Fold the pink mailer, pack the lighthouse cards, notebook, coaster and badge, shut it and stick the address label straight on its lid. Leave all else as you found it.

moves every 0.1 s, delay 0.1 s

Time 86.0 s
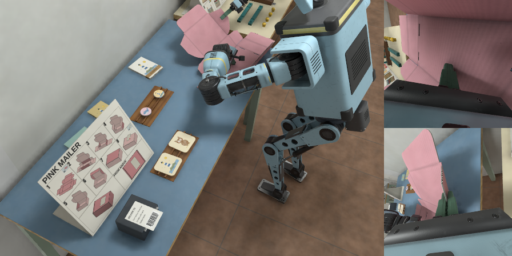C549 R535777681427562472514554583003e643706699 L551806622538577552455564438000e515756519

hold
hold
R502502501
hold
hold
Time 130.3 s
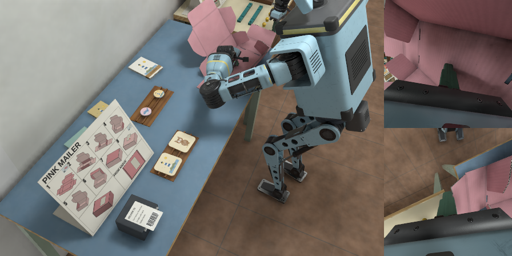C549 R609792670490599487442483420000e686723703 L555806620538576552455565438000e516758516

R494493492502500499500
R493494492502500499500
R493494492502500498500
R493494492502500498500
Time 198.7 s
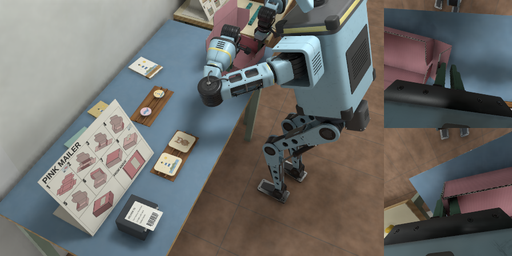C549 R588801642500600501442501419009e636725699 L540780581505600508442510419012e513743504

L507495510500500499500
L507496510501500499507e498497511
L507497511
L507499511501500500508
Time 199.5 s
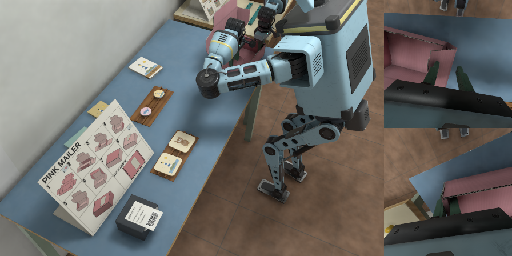C549 R588801642500600501442501419009e636725698 L546778590507599510442512420041e512743515

L507506511
L506507510501500500507
L506508508501500500500
L505509507500500499507
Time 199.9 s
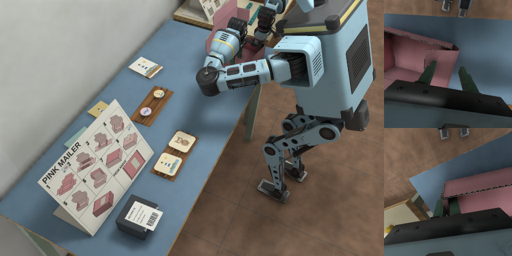C549 R588801642500600501442501419009e636725698 L549780594507599511442513419055e512745521

L504510507
L503510506500500500504
L502510505
L501510504500500500500
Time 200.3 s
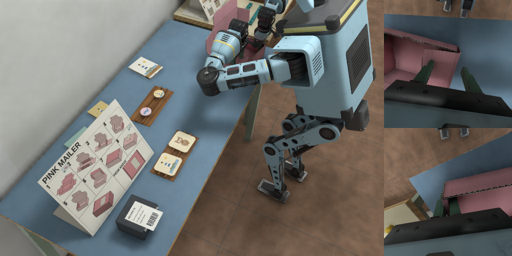C549 R588801642500600501442501419009e636725698 L551784597508599511442514419066e513747523

L501510503
L501509503500500500496
L501508503
L501506502
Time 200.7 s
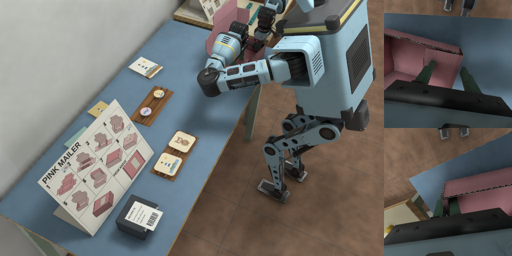C549 R588801642500600501442501419009e636725698 L552788598508599511442514420062e514750524

L500504501
hold
hold
hold
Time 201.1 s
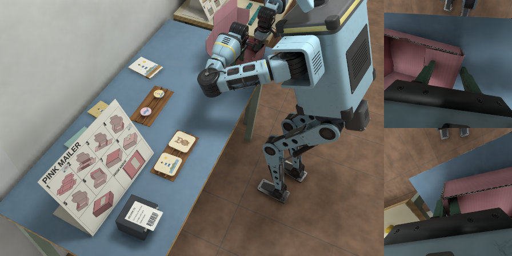C549 R588801642500600501442501419009e636725698 L552789598508599511442514420062e514750525

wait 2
L500502501500500500497
L500504501500501501507
L500506501499501501500
L500507501498501501497
L500507501
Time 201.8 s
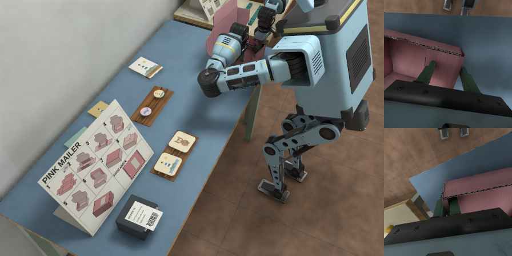C549 R588801642500600501442501419009e636725698 L552790599508599511441513420059e514751525

L500507501499500501500
L499508501499500501493
L499508500499500501500
L499508500499500501500
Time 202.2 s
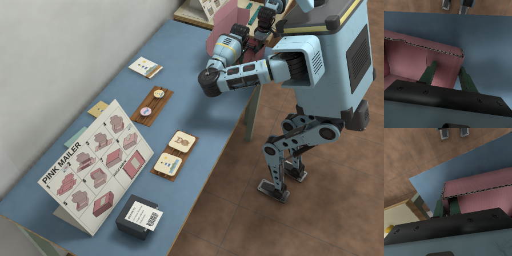C549 R588801642500600501442501419009e636725698 L552792599506599509441511420051e514752526

L499509500498500500493
L499508500498500500500
L500508500
L499509500499500501492
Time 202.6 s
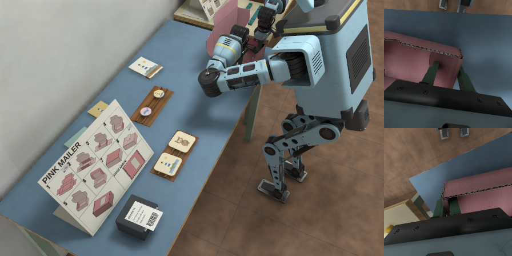C549 R588801642500600501442501419009e636725698 L552794598505600506441508420044e515752527

L498508499
L499507500499501501492
L499507498498501501500
L499507499499501500492
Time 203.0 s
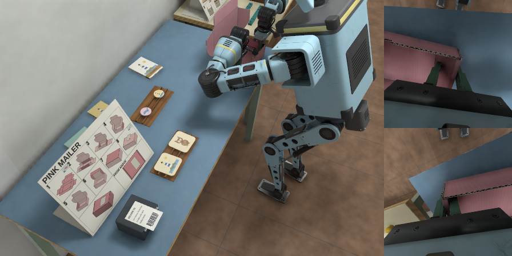C549 R588801642500600501442501419009e636725698 L551797597502600504441505419033e515753527

L499507499499500500500
L499506499499500500492
L499505499
L499505499499501500490
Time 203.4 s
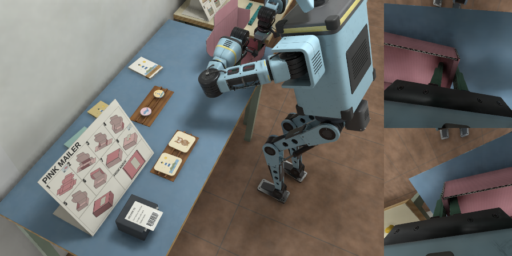C549 R588801642500600501442501419009e636725698 L550798596501600501441502419022e515753527

L498505498
L498505497
L498505498499500501504
hold
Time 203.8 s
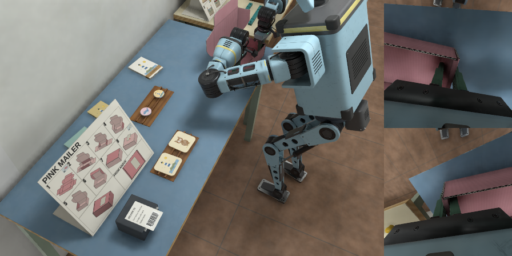C549 R588801642500600501442501419009e636725698 L550798596501600502441503419020e515753526

L498505498498501501504
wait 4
L498502500501500500500
L498499501503501498490
L498498501505501497500
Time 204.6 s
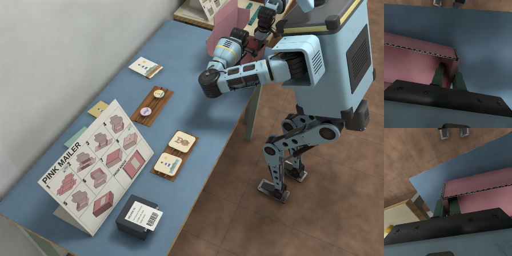C549 R588801642500600501442501419009e636725698 L550798596501600502441503419019e515753526

L498498501505500496500
L499499501503500498492
L500499500501500500492
L500500500499500501492
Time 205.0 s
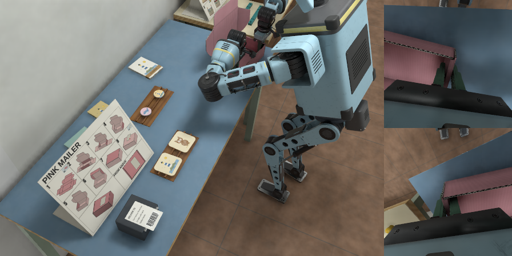C549 R588801642500600501441501419009e636725698 L549798595506599508441510420015e515753521

L499500500497500502492
L499500499496501503500
L499500499496501503500
L499501498496500503500
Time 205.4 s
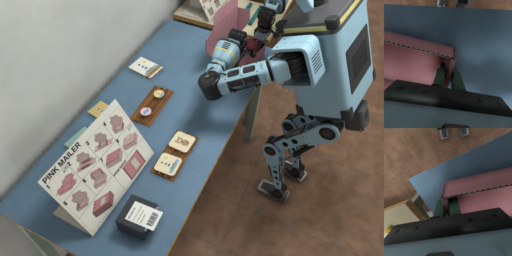C549 R588801642500600501441501419009e636725698 L549798595504600505441507420015e515753523

L499501498496500503500
hold
L498501499498501502500
hold
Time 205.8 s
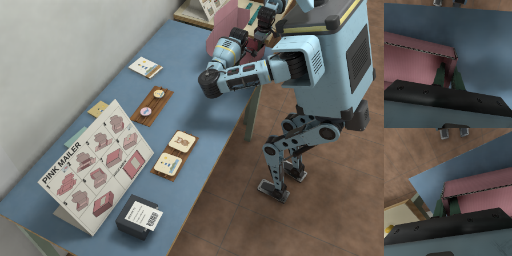C549 R588801642500600501442501419009e635725698 L549798595501600502441502419015e515752525

hold
R501505500 L498501498499500501500
R501505501 L497501497500500500500
L497501496501501500500
L497501496501501500493
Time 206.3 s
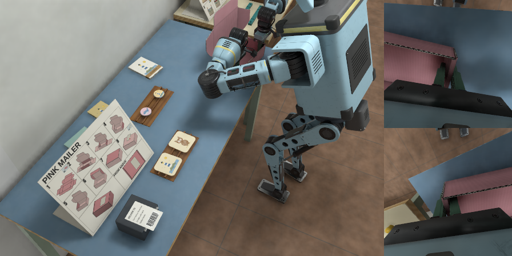C549 R588801642500600501442501419009e635725698 L549798595502600503441503419013e515752524

R502505502 L497501496500500500494
L497501497498500501494
L497501497497500502500
L497501497497500502500
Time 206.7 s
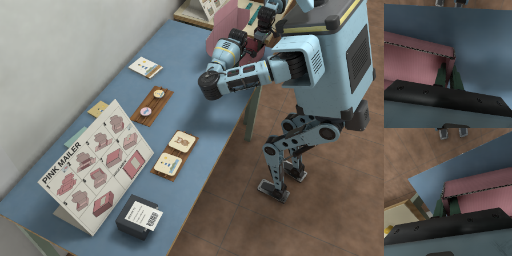C549 R588801642500600501442500419009e636725699 L549797594503600504441505420011e515752523

R502505502 L498501498497500502500
L499502499497501503500
R501505501 L499502500497501502500
L500502500
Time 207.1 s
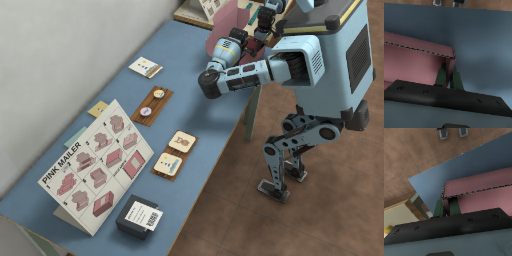C549 R588801642500600501442501419009e636725698 L549797594501600502441502419010e515752525

hold
hold
hold
L499502499
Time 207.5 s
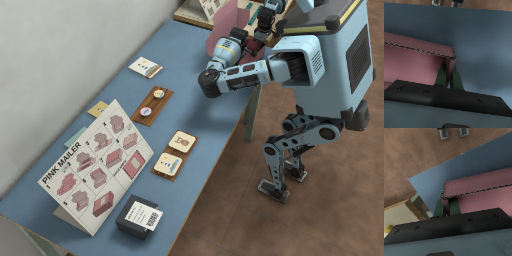C549 R588801642500600501442501419009e635725698 L549797595501600501441501419010e515752525

L498501498
R502506502 L498501497499500501500
R502506503 L497501497498500501500
L497500497
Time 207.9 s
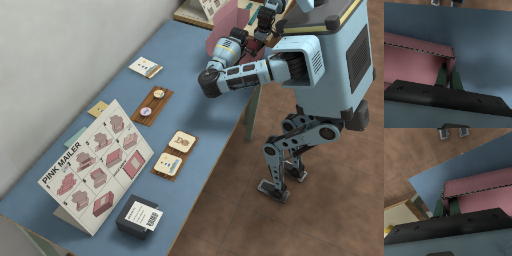C549 R588801642500600501442501419009e636725698 L549797594500600500441500419009e515752526

hold
R502506502 L498500498
L498500499
R501506501 L499500501
L500500502
